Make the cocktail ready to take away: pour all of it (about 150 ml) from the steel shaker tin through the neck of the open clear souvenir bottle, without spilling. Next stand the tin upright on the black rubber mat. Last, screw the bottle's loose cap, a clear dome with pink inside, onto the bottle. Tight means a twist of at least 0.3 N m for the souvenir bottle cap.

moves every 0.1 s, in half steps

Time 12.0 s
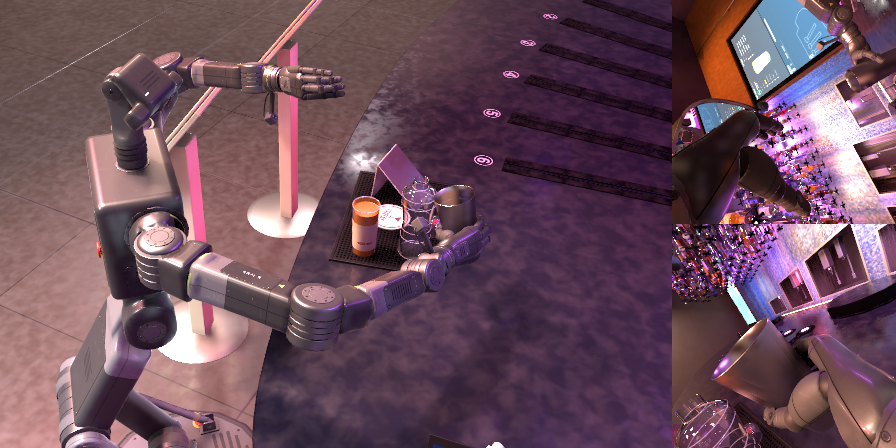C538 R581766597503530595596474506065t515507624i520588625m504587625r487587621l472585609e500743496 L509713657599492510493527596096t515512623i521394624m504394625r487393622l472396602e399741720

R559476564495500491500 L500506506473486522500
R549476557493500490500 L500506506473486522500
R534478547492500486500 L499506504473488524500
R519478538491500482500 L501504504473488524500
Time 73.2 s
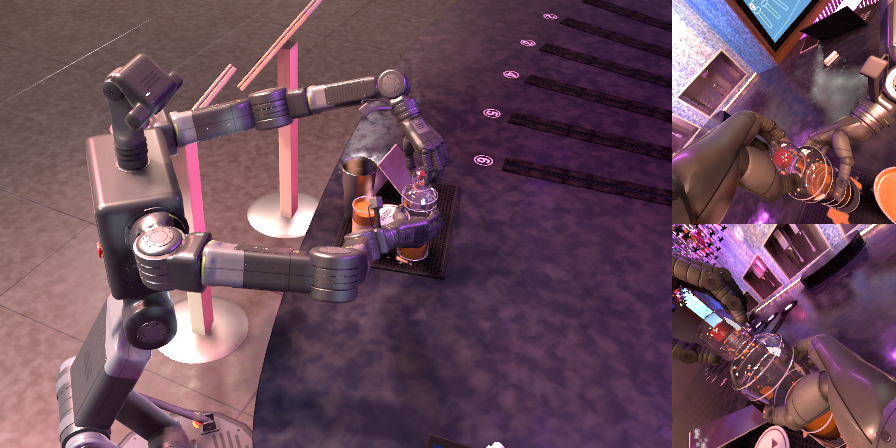C538 R560782628519519596598500481064t516509625i521588625m504588625r488589622l473587609e507739521 L559756627511598486443518580039t515481624i521427625m504426625r488433622l473431609e469733662

hold
hold
hold
Rl501498500 Lt500478495i499514497m500509498
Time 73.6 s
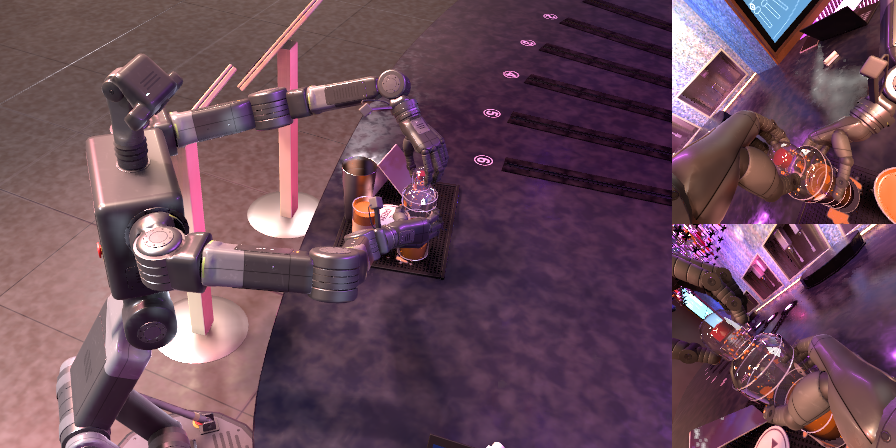C538 R560782628519519596598500481064t516509625i521588625m504588625r487589622l473587609e507739521 L559756627511598486443518580039t515481624i521427625m504426625r488433622l473431609e469733662

Lt500498500i500501500m500501500
Lt500501500i500499500m500499500r500499500l500499500
Lt500501500i500498500m500498500r500498500l500498500
Lt500501500i500498500m500498500r500497500l500497500
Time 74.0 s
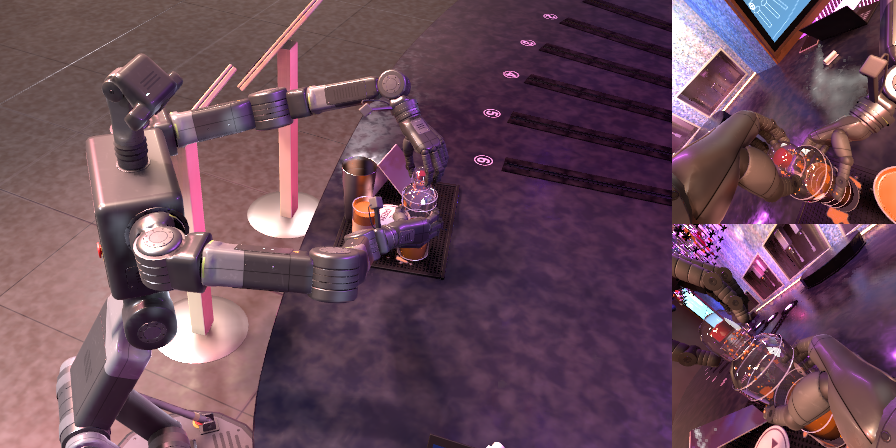C538 R560782628519519596598500481064t516509625i521588625m504588625r487589622l473587609e507739521 L559756627511598486443517580044t515483625i521424626m504424625r488432622l473430609e469733662

Lt500502500i500498500m500498500r500496500l500496500
Lt500509499i500493500m500492500r500488500l500488500
Lt500511499i500488499m500486500r500487500l500486500
Lt500507499i500489499m500488500r500487500
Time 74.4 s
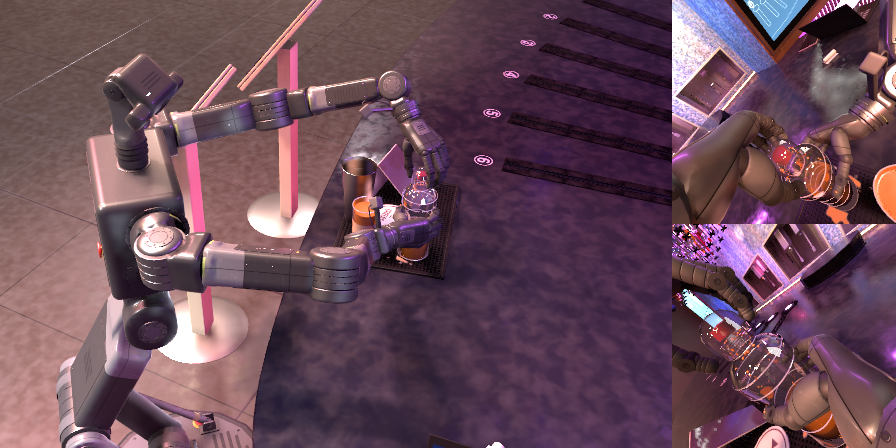C538 R560782628519519596598500481064t516509625i521588625m504588625r487589622l473587609e507739520 L560757627510599487443517580063t515492624i521415625m504413625r488420622l472417609e469733662

Lt500502500i500496500m500496500
Li500502500m500503500l500497500
hold
L496496499503496503500i500502500
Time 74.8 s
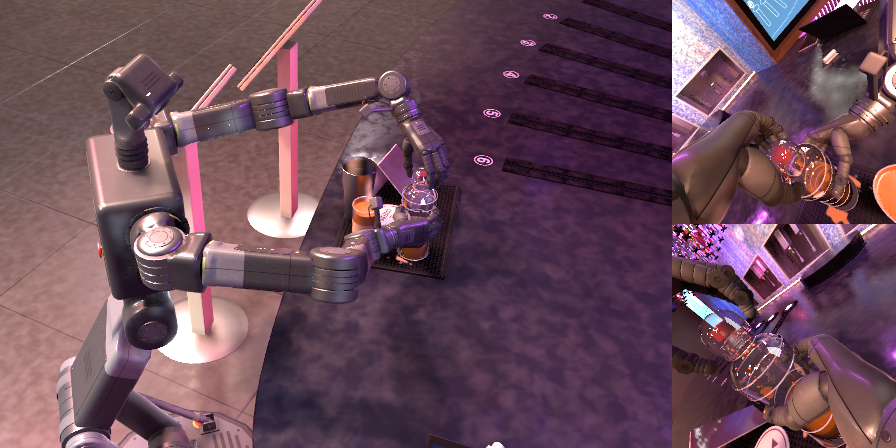C538 R560781628519519596598500481064t516509625i521588625m504588625r487589622l473587609e507739520 L560757627510599487443517580063t515492624i521414625m504414625r488415622l472412609e469733662

L498496499508486506500
L499496496511476509500
L499498496513472511500
L499496496511466511500
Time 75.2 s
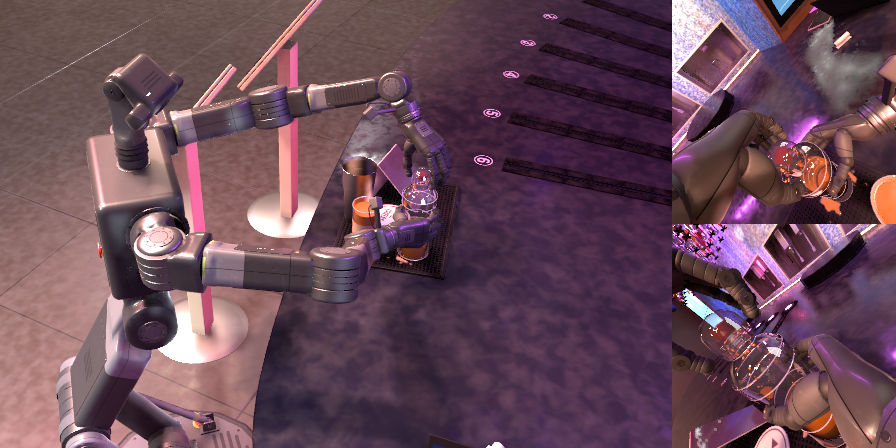C538 R560782628519519596598500481064t516509625i521588625m504588625r487589622l473587609e507739520 L560757627504600496429506570063t515492624i521415625m504414625r488415622l472412609e469731660

L498496499506452507500e493486521
L496498501502436501500
L495500504500420500500
L496496501498412499500
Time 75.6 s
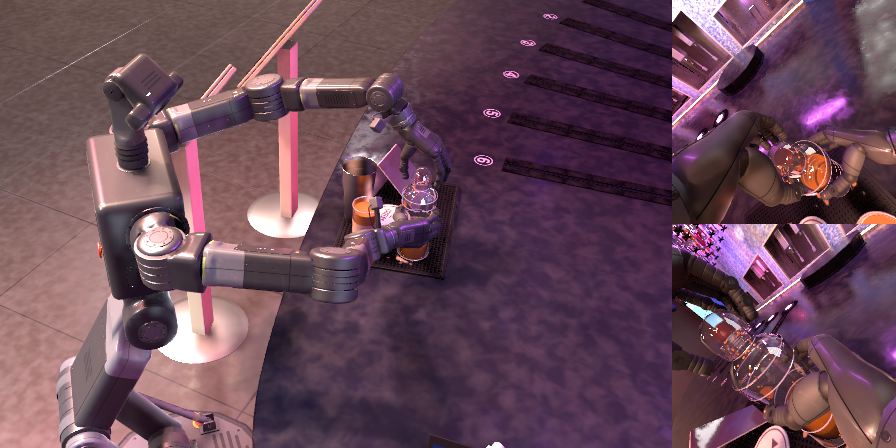C538 R560782628519519596598500481064t516509625i521588625m504588625r487589622l473587609e507740520 L560757627503600499405503530063t515492624i521415625m504414625r488415622l472412609e467728666

L498496499498404499500
L499496496500398500500e508462448
L499498496500394500500
L498498499500392500500
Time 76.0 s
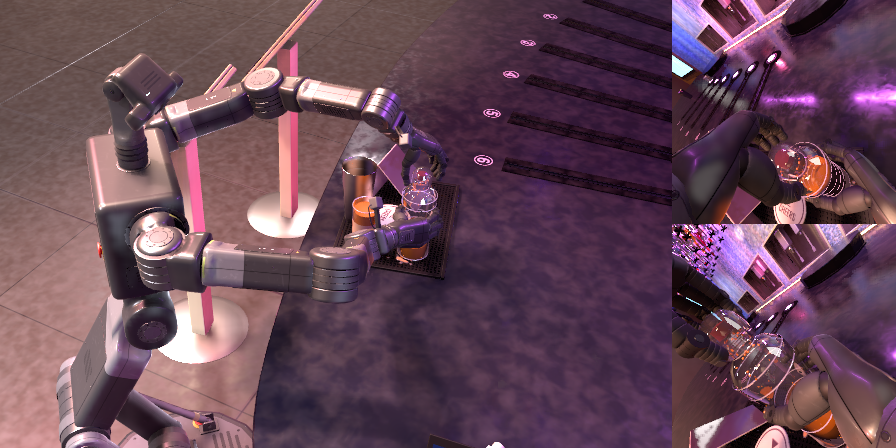C538 R560781628519519596598500481064t516509625i521588625m504588625r487589622l473587609e507740520 L561756627503600501405503470063t515492624i521415625m504414625r488415622l472412609e467721659

L496498501500404500500
L496496501500424500500
L494498502500454500500
L494500502
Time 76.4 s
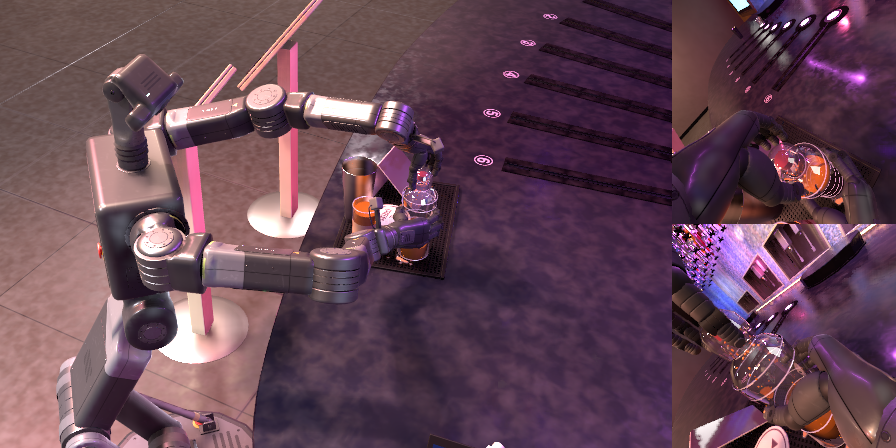C538 R560781627519519596598500481064t516509625i521588625m504588625r487589622l473587609e507740520 L561756627503600503435504424063t515492624i521415625m504414625r488415622l472412609e470721639

hold
hold
hold
hold
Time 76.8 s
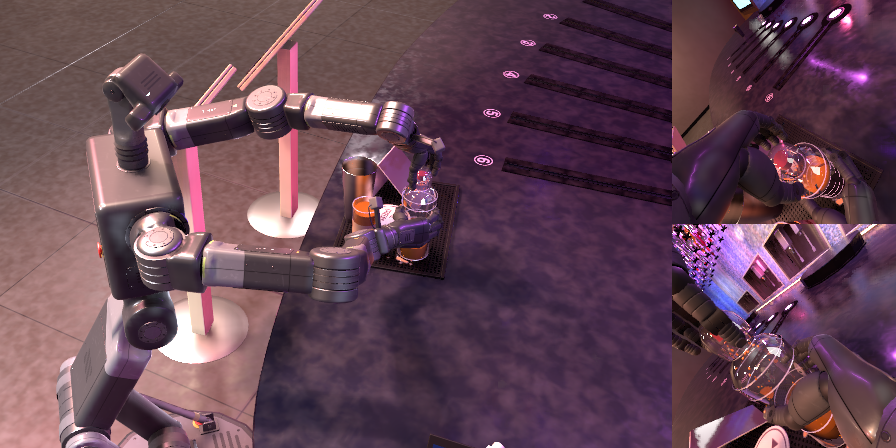C538 R560782628519519596598500481064t516509625i521588625m504588625r487589622l473587609e507739521 L561756627502600503435504424063t515492624i521415625m504414625r488415622l472412609e470721638

hold
L494498500
hold
hold
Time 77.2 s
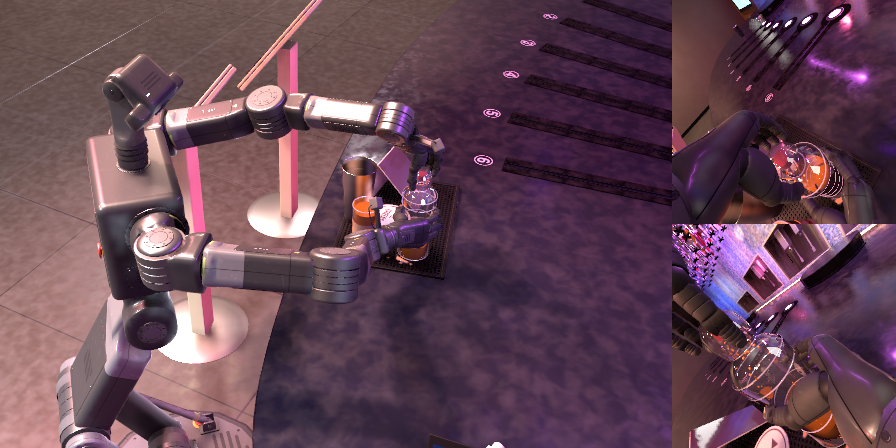C538 R560782627519519596598500481064t516509625i521588625m504588625r487589622l473587609e507739520 L561757627502600503435503424063t515492624i521415625m504414625r488415622l472412609e470721638

L494496502t500497500i500503500m500502500r500502500l500502500
Rt500544489i499475498r502494500l501497501 L496496499501500502500t500491500i500509500m500508500r500508500l500507500
Lt500487500i500513500m500512500r500512500l500511500
Lt500488500i500512500m500512500r500512500l500511500
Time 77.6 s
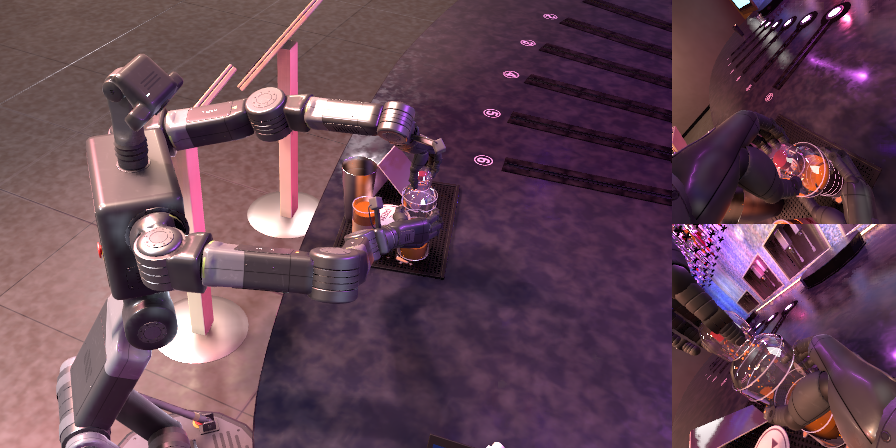C538 R560781627519519596598500481064t515509624i520588625m504588625r488589622l473587609e507739521 L561756626501600503435503424045t515484624i521424625m504423625r488424622l472421610e470722636

Lt500494500i500511500m500512500r500511500l500510500
Lt500494499i500503499m500499499r500502500l500503500
L495500504t502477495i499510498m500502499
L494500502500504500500t503461488i499516495m501505497
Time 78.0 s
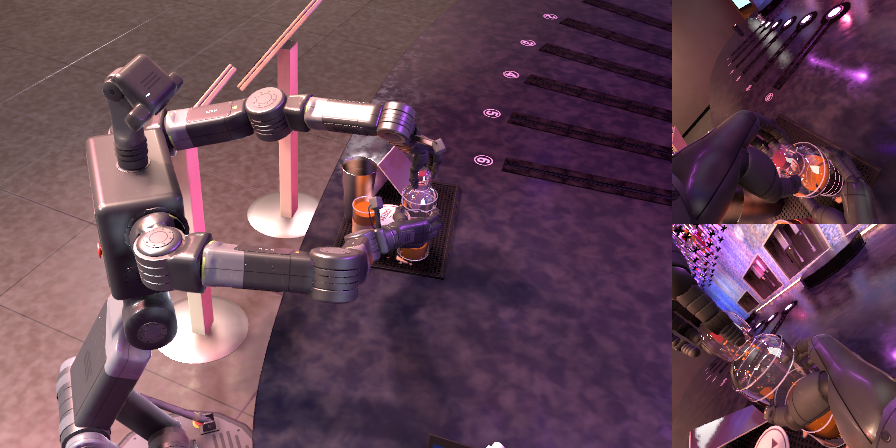C538 R560781628519519596598500481064t515509624i520588625m504588625r488589622l473587609e507739521 L561756626501600503435503424042t515482624i521425625m504424625r488428622l472427610e470722636

L497498503500520500500t504461487i499520495m501509498
L495498504500542500500t504461487i499524494m501514497r500502500l500501500e494488574
L495498505499566498500t503463487i499525494r500504500l500503500
L493498506500584500500i499525493
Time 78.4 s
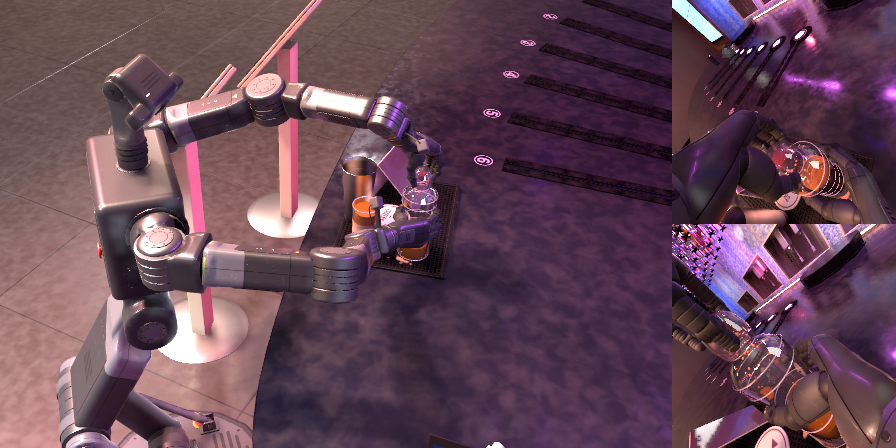C538 R560781627519519596598500481064t515509624i520588625m504588625r488589622l473587609e507739521 L561756626502600503417503444040t516480624i522425625m504424625r488429622l472427610e469720649

L495498504498590501500
Rt502544489r500494500l500498500 L496498501498592501500e486522570
L498498501498592499500
L496498501498592499500
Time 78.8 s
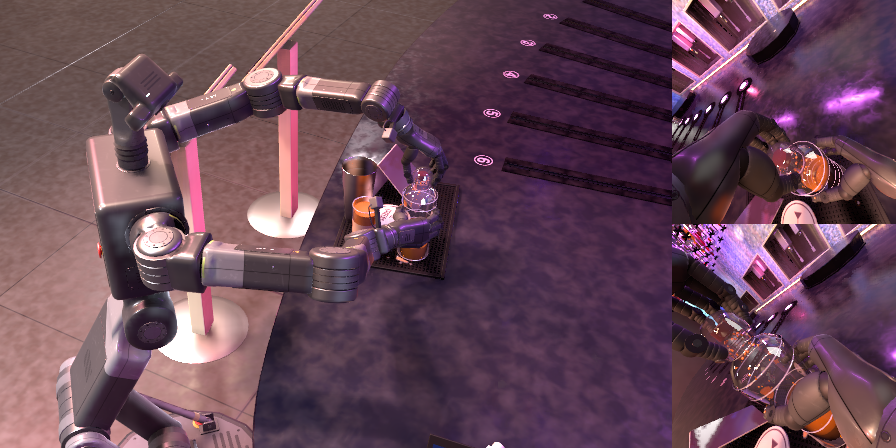C538 R560781628519519596598500481064t515509625i520588625m504588625r488589622l473587609e507739520 L560757626503600501401503511040t516480624i522425625m504424626r488432622l472429610e466723664

L496498501498592501500
L497498503498590501500
Rl501497501 L498498501498578499500
L496500501498560499500
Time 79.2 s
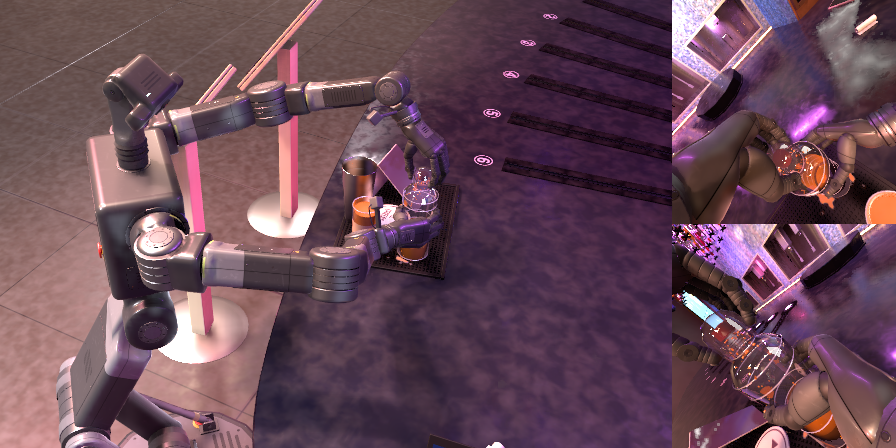C538 R560781628519519596598500481064t516509625i520588625m504588625r488589622l473587609e507739520 L560757626502600498423503564040t516480624i522425625m504424626r488432622l472429610e469729661

L496500499500536500500
hold
hold
hold
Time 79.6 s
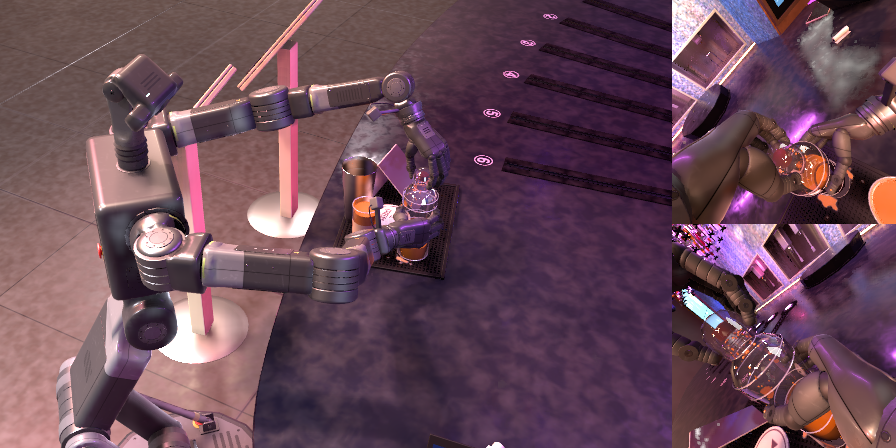C538 R560781627519519596598500481064t516509625i520588625m504588625r488589622l473586609e507739520 L560757626501600498430503571040t517480624i522425625m504424626r488432622l472429610e470728654

L495498504t501470491i499518496m501510497
Lt500490498i499506499m500503499
Rl500498500 Lt500501500i500499500m500499500r500499500l500499500
Lt500501500i500499500m500499500r500498500l500498500
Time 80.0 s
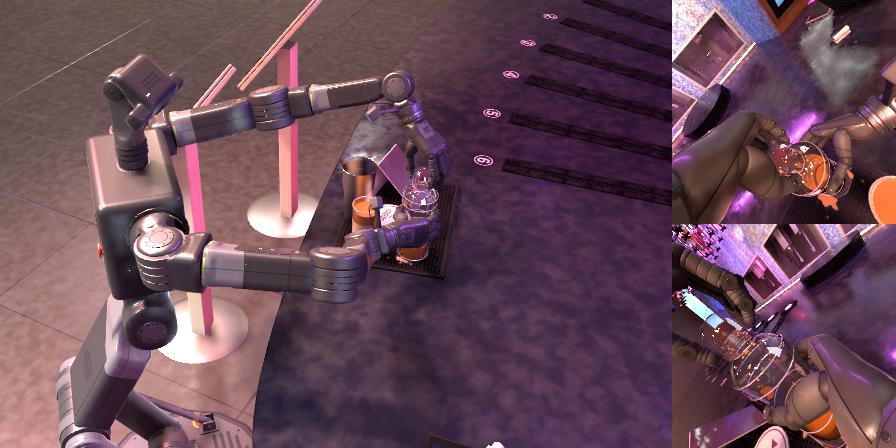C538 R560781627519519596598500481064t516509625i520588625m504588625r488589622l473586609e507739520 L560757626501600498430502571044t517482624i522424625m504423625r488431622l472429610e470728654

Lt500501500i500498500m500498500r500497500l500497500
Lt500501500i500498500m500497500r500497500l500497500
Lt499505500i500494500m500495500r500493500l500493500
Lt498511500i499490500m500490500r500487500l500486500
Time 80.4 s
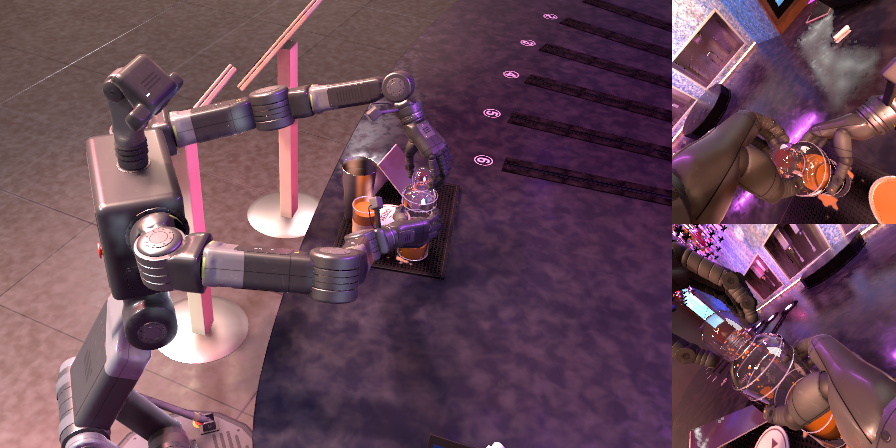C538 R560781628519519596598500481064t516509625i520588625m504588625r488589622l473587609e507739520 L560757626501600498430502571052t517486624i522420626m504419626r488425622l472423610e470728655

Li499493500m500493500r500487500
Lt499505500i499497500m500497500
L494498500499496498500t499500500
L496498501499476498500e491500542
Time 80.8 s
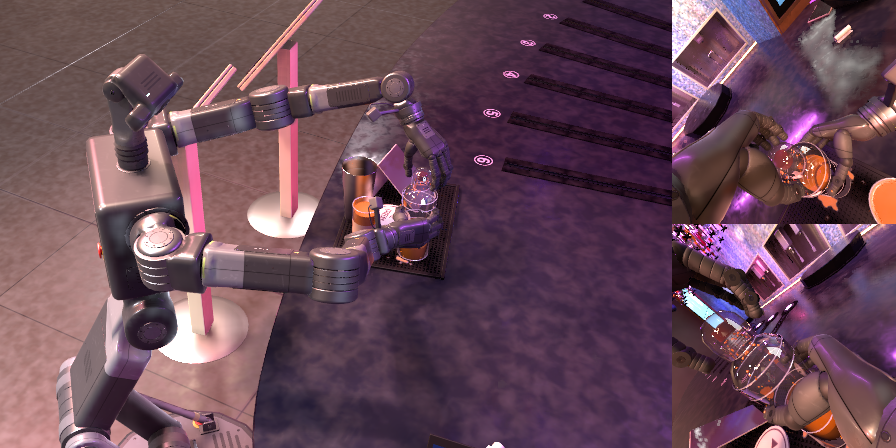C538 R560781627519519596598500481064t516509625i520588625m504588625r488589622l473587609e507739520 L560757626502600498428503570064t515493624i521414626m504414626r488415622l472412610e470728656

L495498504500454500500
L495496504500434500500t500499500
L496498499499420498500
L498498499499410498500
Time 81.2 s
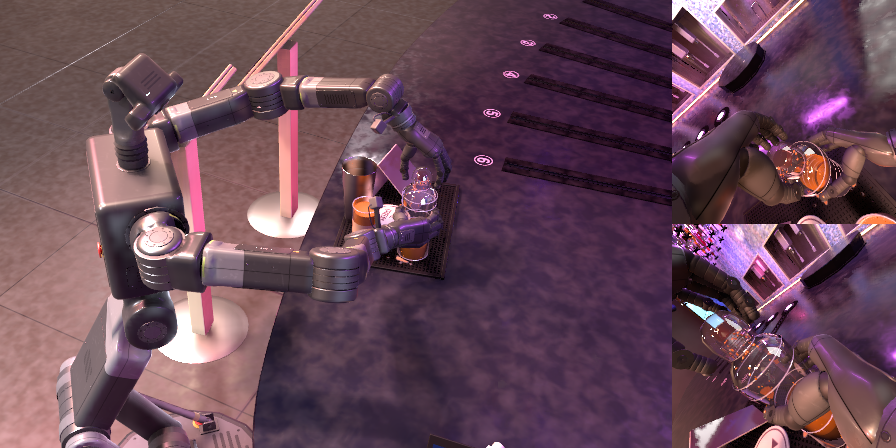C538 R560781628519519596598499481064t515509625i520588625m504588625r488589622l473587609e507739520 L560757626503600500404503528063t515492624i521415626m504414626r488414622l472412610e466726666

L498498499500400500500
L498496499500394500500e507460442
L499496498501390498500
L498496501501392498500e523496388
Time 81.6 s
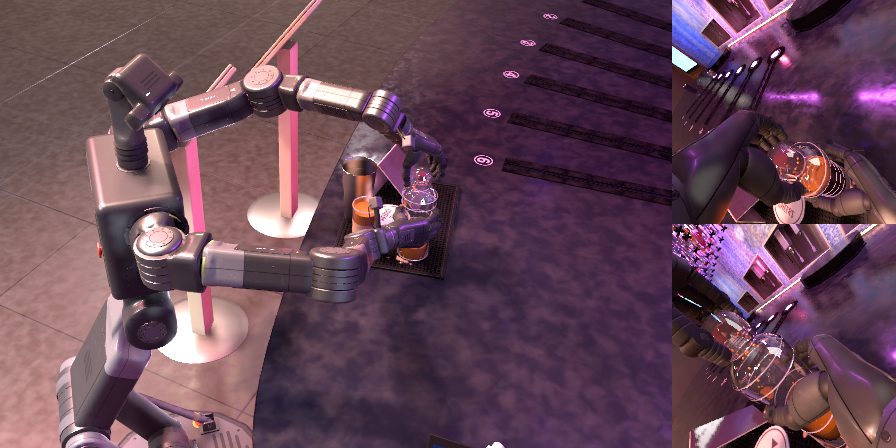C538 R560781628519519596598499481064t515509625i520588625m504588625r488589622l473587609e507739520 L561757627503600502406503465062t515492624i521415626m504414626r488414622l472412610e467719657

L498498499500408500500
L496498501500430500500
L494498502500460500500
hold
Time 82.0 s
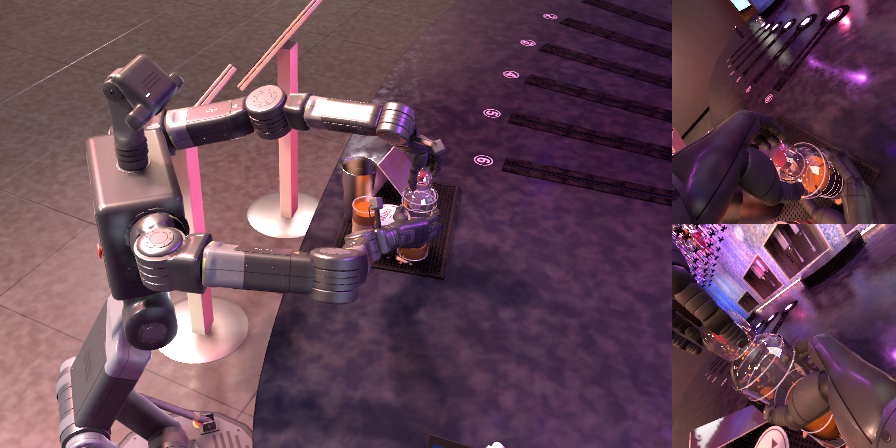C538 R560781627519519596598500481064t516509625i520588625m504588625r488589622l473587609e507739521 L561756626502600503435504424062t515492624i521415626m504414626r488414622l472412610e470721637

hold
hold
hold
hold
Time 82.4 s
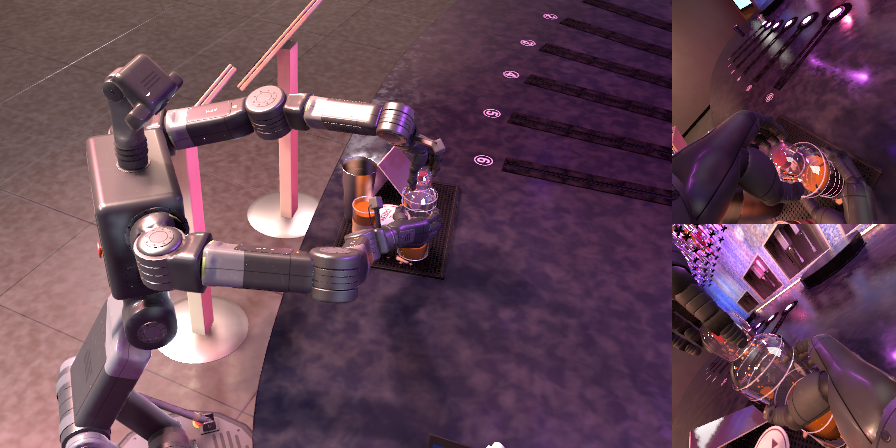C538 R560781628519519596598499481064t515509625i520588625m504588625r488589622l473587609e507739521 L561757627502600503435504424062t515492624i521415626m504414626r488414622l472412610e470721637

L496498501t500496500i500503500m500504500r500504500l500503500
Rt500543489i501475498r500494500l500497501 L497498503498500501500t500491500i500509500m500510500r500509500l500509500
Lt500488500i500511500m500512500r500512500l500511500
Lt500489500i500512500m500513500r500512500l500510499
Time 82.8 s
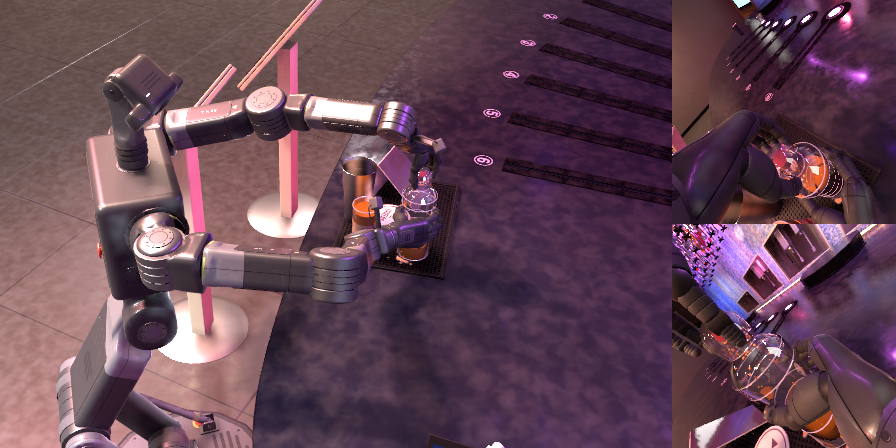C538 R560781627519519596598500481064t515509624i521588625m504588625r488589622l473587609e507739521 L561757627502600502435503424048t515485625i521422626m504423626r488422622l472421610e470721636

Lt500501500i500505500m500504500r500506500
Lt501490499i500504499m500501499
Lt502473493i499510497m500504497
L495498504500504500500t504458486i499517495m501508496
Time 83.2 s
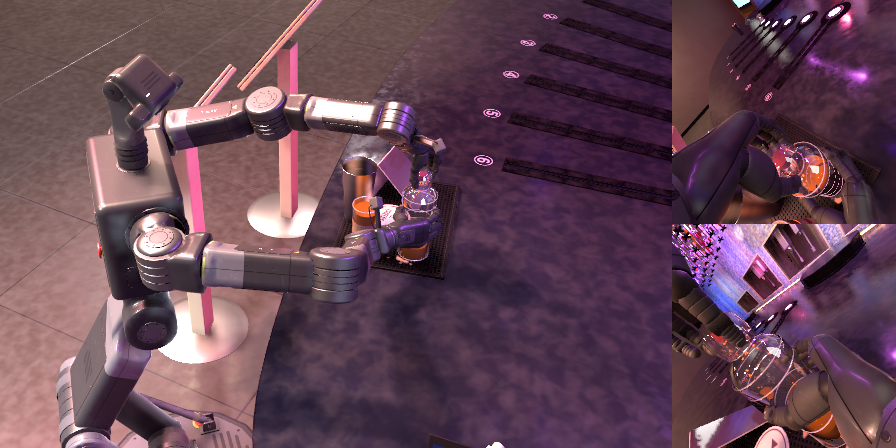C538 R560781627519519596598500481064t515509624i521588625m504588625r488589622l473587609e507739521 L561757626501600502435503424042t515482624i521425625m504425625r488428622l472427609e470721636

L495498504500520500500t503462487i499519495m501510497
L495496505500540500500t503462487i500524494m501515496r500502500l500502500
L495496505499562498500r500504500l500504500
L495496505499576498500
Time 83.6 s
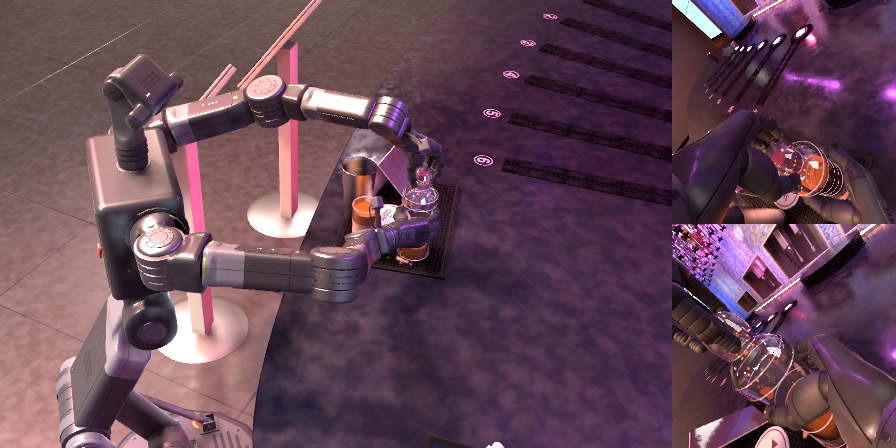C538 R560781628519519596598500481064t515509624i521588625m504588625r488589622l473587609e507739521 L561757626502600502415502448040t516480624i522426625m504425625r488431622l472429609e469721649

L495496504498584499500t503462486e487508587
L496496501498588499500
L496496501499588498500
L496496501499586498500
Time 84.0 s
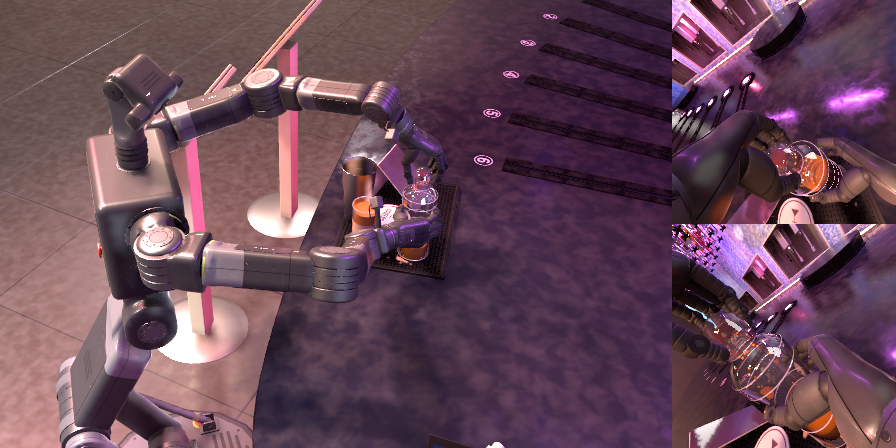C538 R560781628519519596598500481064t515509624i521588625m504588625r487589622l473587609e507739521 L560757626502600500400502505040t516480624i522426625m504425625r488432622l472430609e467724664

L497496503499584498500
L497496503498584499500
Rt501543489l500498500 L497496503497574497500t498462486
L496496501498560499500
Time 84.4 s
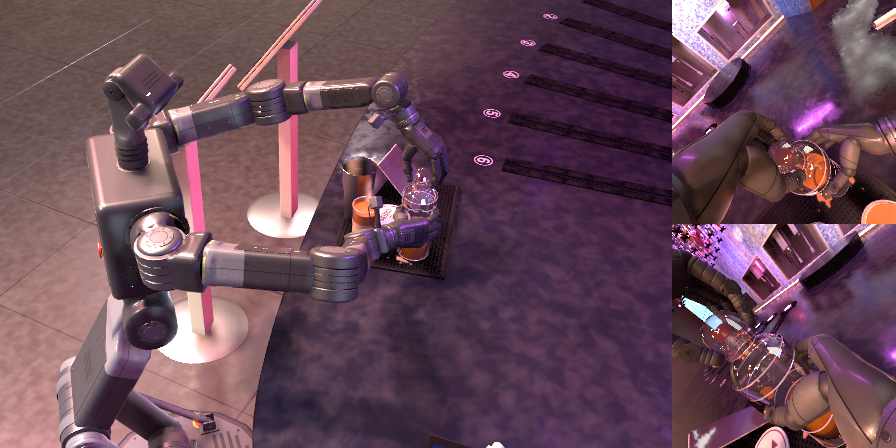C538 R560781628520519596598500480064t515509624i521588625m504588625r487589622l473587609e507739521 L560757627502600498416503555039t524480624i521425625m503427625r488432622l472430609e468729664

L496496499499536498500t491462486
hold
Rl500496501 Lt489462486
hold
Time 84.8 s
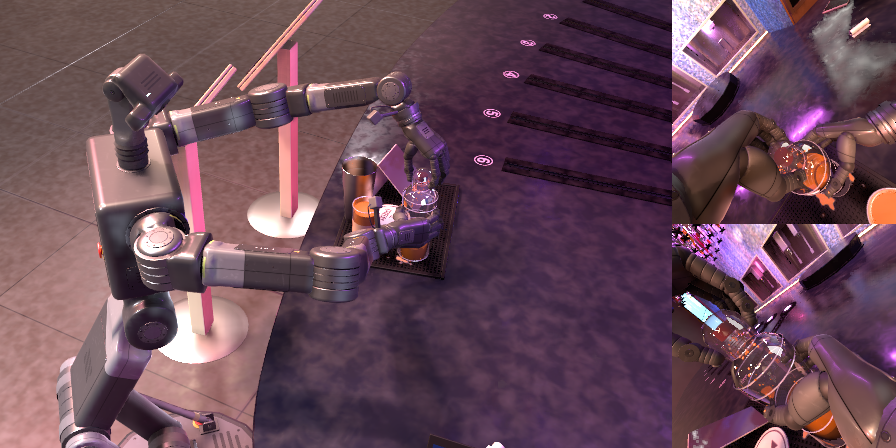C538 R560781627520519596598499480064t516509624i521588625m504588625r487589622l473587609e507739521 L560757626502600497422503562039t524480624i521425625m503427625r488432622l472430609e469730660

Lt487462486
hold
Lt486462486
hold
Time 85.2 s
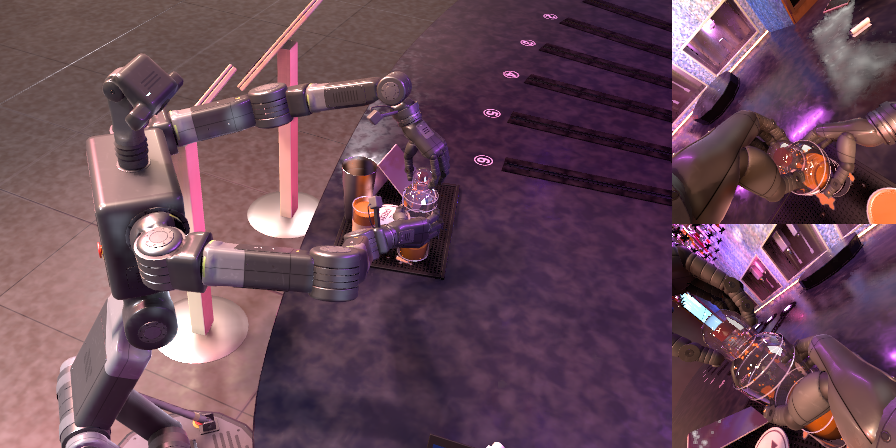C538 R560782628520519596598500480063t516509624i521588625m504588625r487589622l473586609e507739521 L560757627502600497422503562039t522480624i521425625m503427625r488432622l472430609e469730660

hold
Rt500537492i499479499m500491500r500495500l500497501 Lt489467489i500521495m502511497
Rt499516499i500491500m500496500r500498500l500499500 Lt495486497i500509499m501505499
Rt500499500i501500500m500501500r500501500l500501500 Lt501500500i500499500m500501500
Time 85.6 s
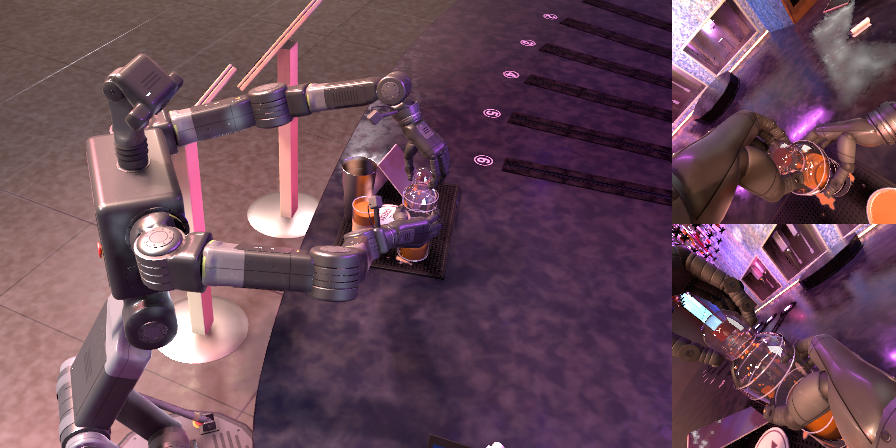C538 R560781628520519596598499480065t516509625i521589625m504588625r487589622l473587609e507739521 L560757626502600498422503562040t521481624i521425626m503426626r488432622l472430609e469729660

Rt500499500i501501500r500501500 Lt501501500m500499500r500499500l500499500
Rt500499500i500501500m500502500r500502500l500502500 Lt500501500i500498500m500498500r500497500l500497500
Rt500499500i500502500m500502500r500503500l501500500 Lt499501500i500498500m500497500r500496500l500496500
Rt500496499i500504500m500504500r500505500l500504499 Lt498504500i500496500m500495500r500494500l500494500
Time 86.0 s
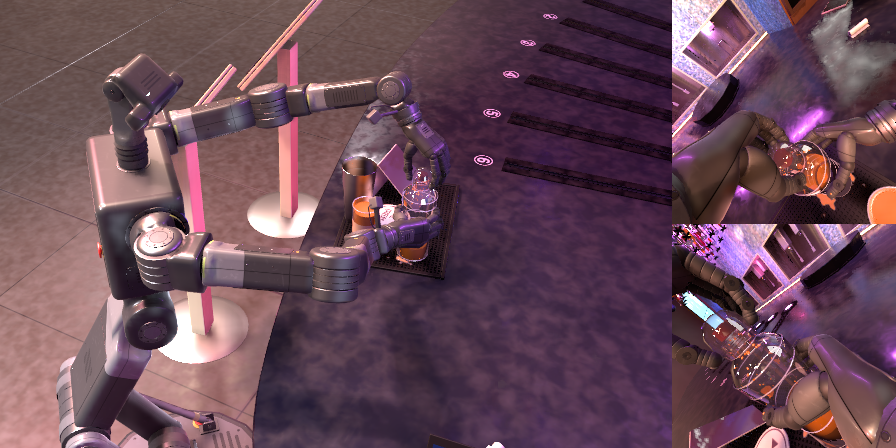C538 R560781628519519596598500481069t516506624i521591625m504590625r487591622l473589609e507739521 L560757627502600497423503563045t522483624i521423626m503424626r488430622l472428609e469730660

Rt500489499i500508500m500509500r500509500l499508497 Lt495510500i500491500m501491500r500487500l500486500
Rt499486499i500513499m500514500r500512500l499512495 Lt494514500i500486500m501487500r500483500l500483500
Rt499485499i500511499m500513500l499511495 Lt495510500i500490500m501491500r500486500
Rt499490499r500507500l499508496 Lt497505500i500497500r500492499
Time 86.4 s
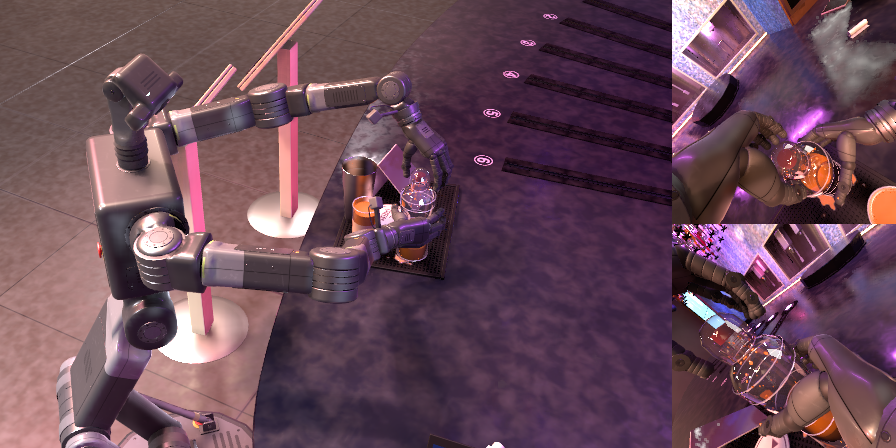C538 R560781628519519596598500481096t515490623i521605624m503605625r487604622l472602604e507739520 L560757627502600497423503563071t516496624i521409626m504411626r488412622l472409609e469730660

Lt498500500l501499499
Rl500502499
Lr500499500
hold
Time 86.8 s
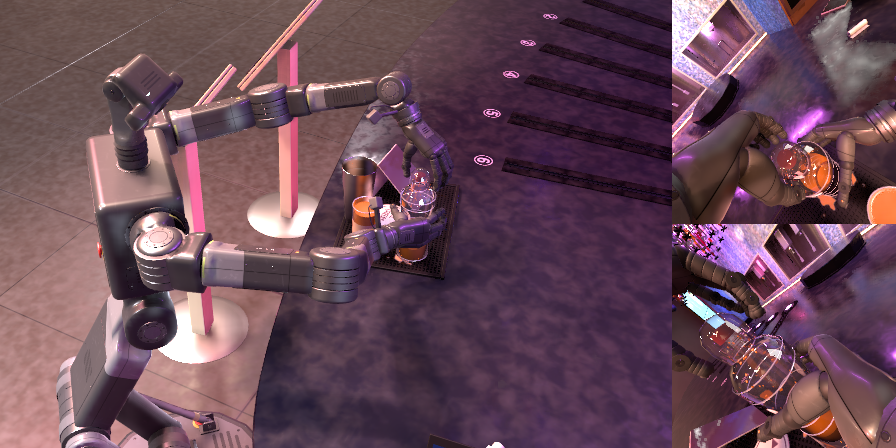C538 R560781628519519596598500481096t515487623i521606624m503607625r487607622l472604602e507739520 L560757626502600497423503563070t515496624i521411626m504411626r488410621l474412610e469730660

hold
Ll499496499
hold
hold
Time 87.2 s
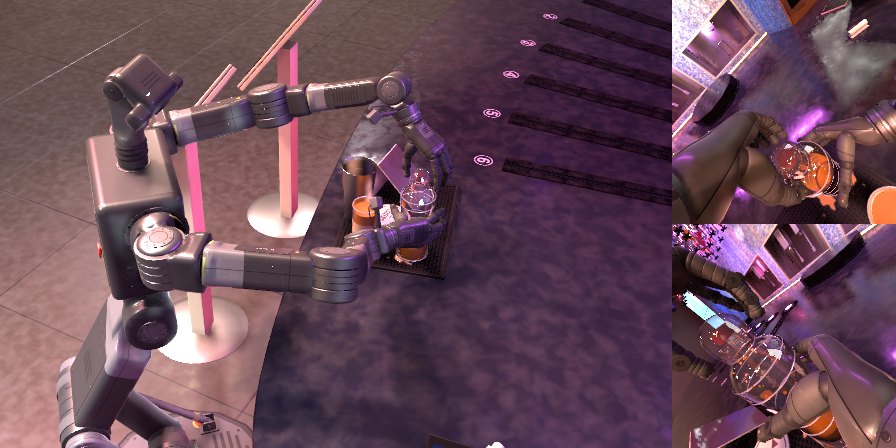C538 R560781628519519596598500481096t515487623i521606624m503607625r487607622l472605602e507739520 L560757627502600497423503563070t515496624i521411626m504411626r487410621l473409609e469730660

R496494495 L496492501499498498500
R494490487 L494482502499496496500
R490484472 L492466502500492492500
R486478458 L490454501499490488500e484482533
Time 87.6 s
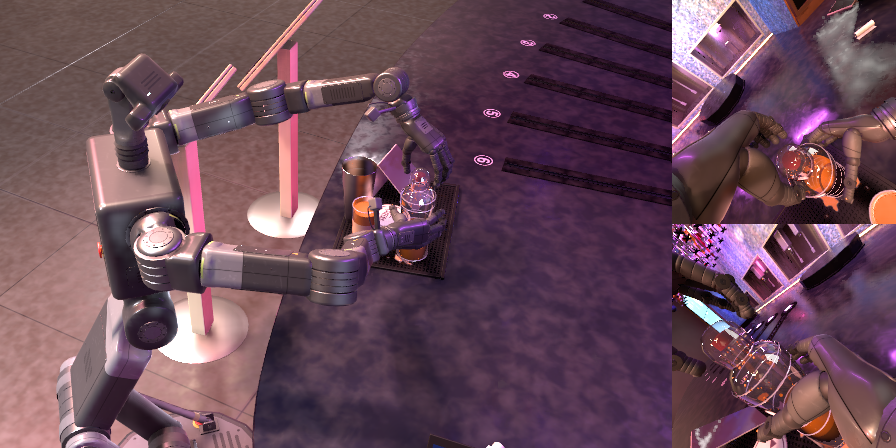C538 R559780624519519596598500481096t515487623i521606624m503607625r487607622l472605602e507738517 L560753627506600497420506560070t515496624i521411626m504411626r487410621l473408608e468729663

R484470442 L480438501498486484500
R482466434e480472437 L468430503498486484500
R481462431 L459432503498488486500
R483458432 L455440504499490490500
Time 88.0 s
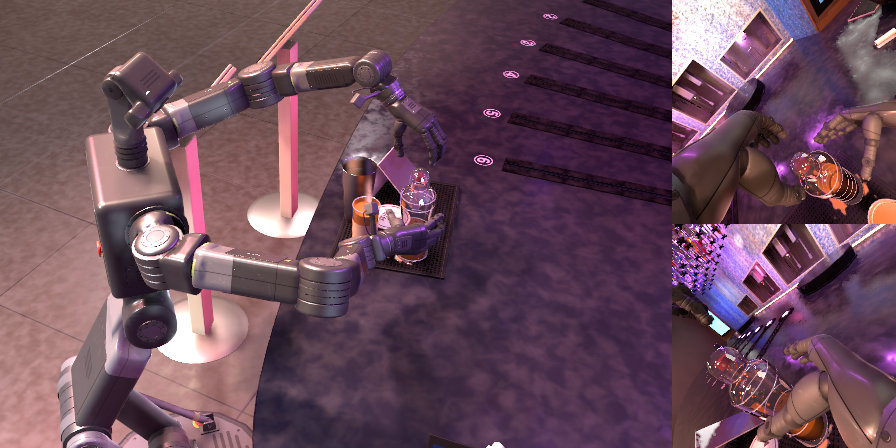C538 R556773610519519596598500481096t515487623i521606624m503607625r487607622l472605602e503733505 L555740627516599497417515553070t515496624i521411626m504411626r487410621l473408608e463723674

R485458438 L462456504500492494500
R488454449 L470468504499496496500
R490460463 L482484503
R492468479
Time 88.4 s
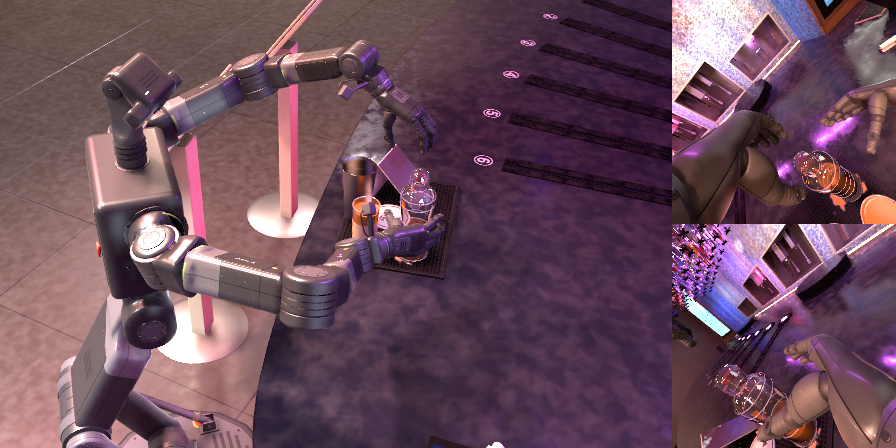C538 R554765600519519596598500481096t515487623i521606624m503607625r487607622l472605602e497728493 L550735627519598498416518551070t515496624i521411626m504411626r487410621l473408608e459721679

R495480491
hold
hold
L496496501
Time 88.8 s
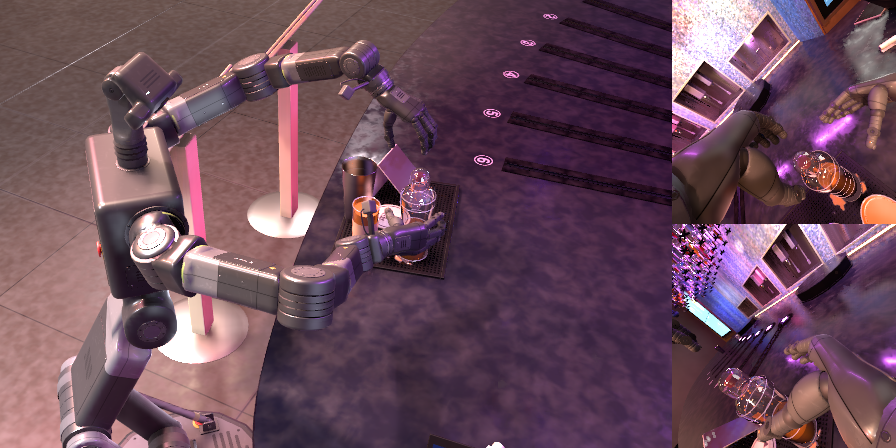C538 R554763599519519596598500481096t515487623i521606624m503607625r487607622l472605602e496727491 L550735627519598497416517551070t515496624i521411626m504411626r487410621l473408608e459721679

hold
hold
hold
hold
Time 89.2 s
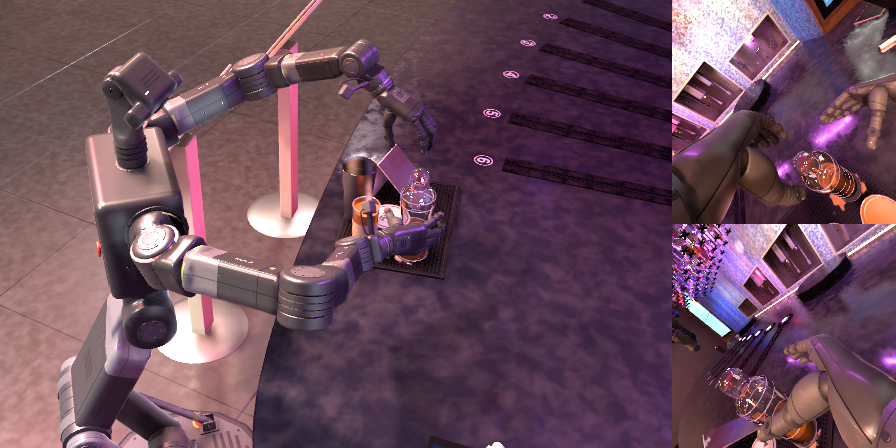C538 R554763599519519596598500481096t515487623i521606624m503607625r487607622l472605602e496727491 L550734627519598497416517551070t515496624i521411626m504411626r487410621l473408608e459720679

hold
hold
hold
hold
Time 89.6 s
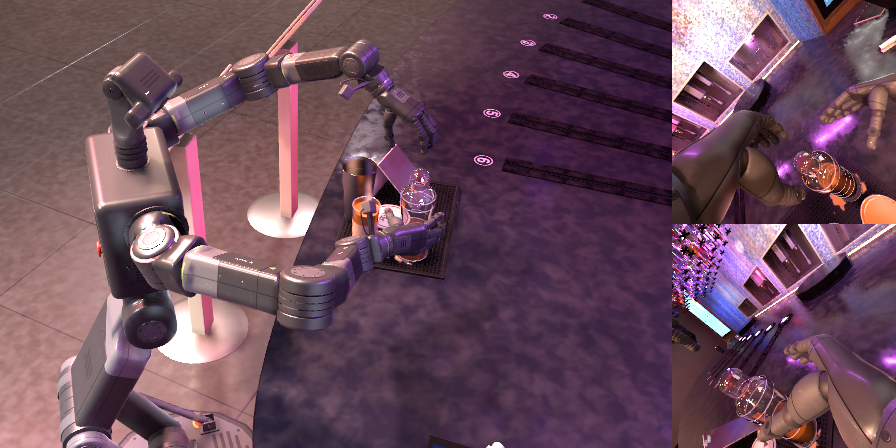C538 R554763599519519596598500481096t515487623i521606624m503607625r487607622l472605602e496727491 L550734627519598497416517551070t515496624i521411626m504411626r487410621l473408608e459720679

hold
hold
hold
hold
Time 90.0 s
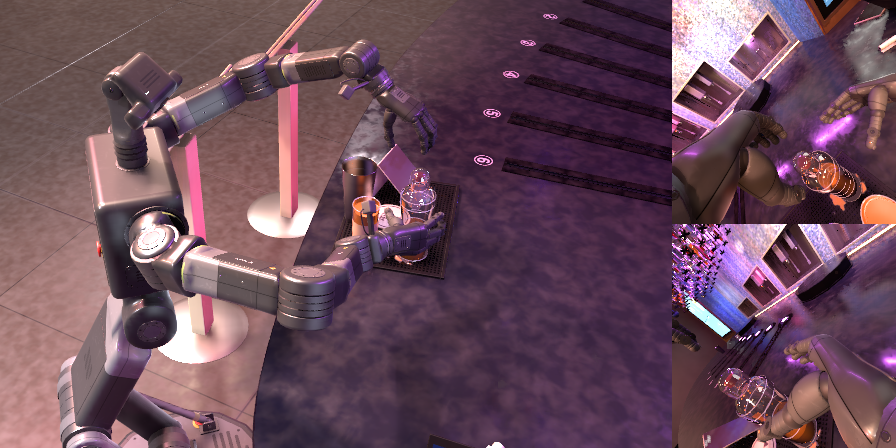C538 R554763599519519596598500481096t515487623i521606624m503607625r487607622l472605602e496727491 L550734627519598497416517551070t515496624i521411626m504411626r487410621l473408608e459720679

done
